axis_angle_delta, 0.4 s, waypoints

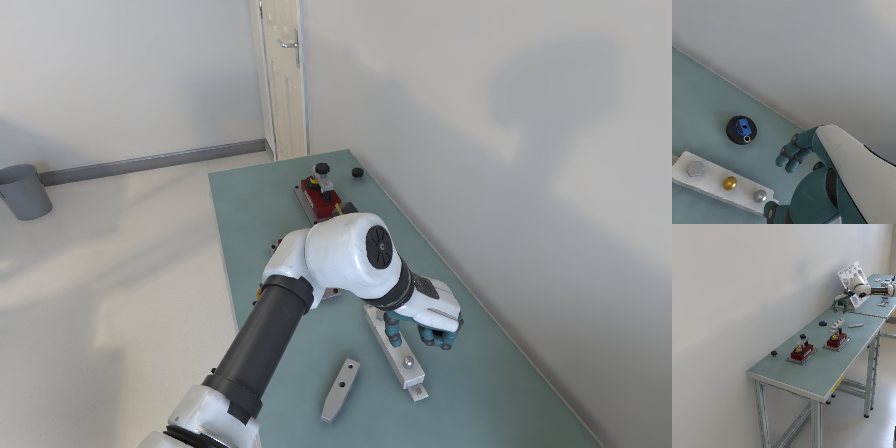R 452 -562 89, -1 1 -100, 53 -85 -1, 40, tips 15 19 124, 23 74 125, 7 74 125, -10 40 66, -21 39 60. Base. Camera 105 -562 548, 74 26 -62, 33 -95 0

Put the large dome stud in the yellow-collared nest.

position: -0.2 -0.2 -1.9; rotation: 0.02 0.03 -1.00 7.1; gripper: 4.0; thumb: 0.0 0.1 0.0; index: 0.0 -0.1 0.0; middle: 0.0 0.0 0.0; little: 0.0 0.0 0.0
base: 0.0 0.0 0.0
